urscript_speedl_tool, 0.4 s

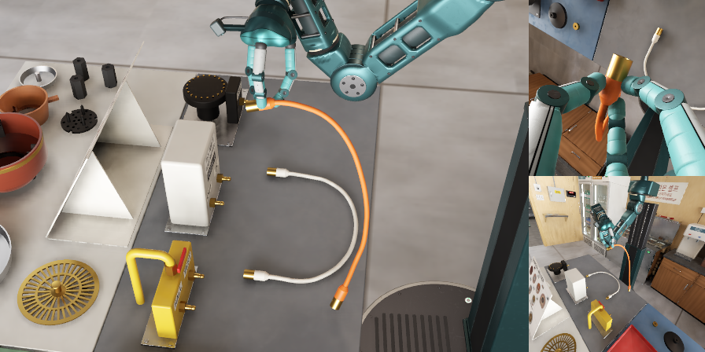R -21 832 1073, -7 87 -48, 31 48 82, 18, tips 0 -21 157, 12 7 156, -15 9 156. Base. Camera 2070, -2 69 72, 100 3 0

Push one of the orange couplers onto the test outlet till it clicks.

speedl(in_tool([0.074, -0.010, 0.016, -0.04, 0.03, 0.01]), a=5)
rq_move(249)
set_thumb([0.000, 0.000, 0.000])
set_index([0.000, 0.000, 0.000])
set_middle([0.000, 0.000, 0.000])
set_base([0.000, 0.000, 0.000])
